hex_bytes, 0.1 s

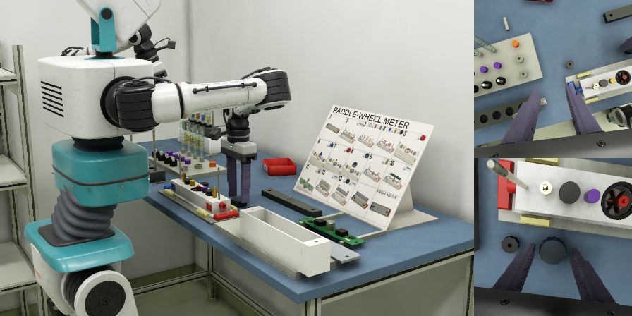R 1 517 1624, 0 100 0, -52 0 86, 60. L -221 300 1832, 30 94 13, 40 0 -92, 44. Base. Camera 550, 0 24 97, 100 1 0

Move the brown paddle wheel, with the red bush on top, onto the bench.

82783572980B806800887800800800800800800A8B800800800
